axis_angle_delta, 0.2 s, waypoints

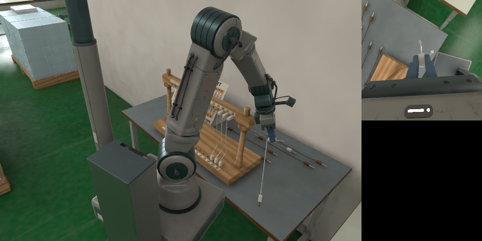R 428 -181 371, 12 -32 -94, -94 -34 0, 13. Base. Camera -426 -365 977, 68 49 -55, 58 -81 0

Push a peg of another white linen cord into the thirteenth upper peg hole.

position: 0.0 0.0 0.0; gripper: 0.0
base: 0.0 0.0 0.0
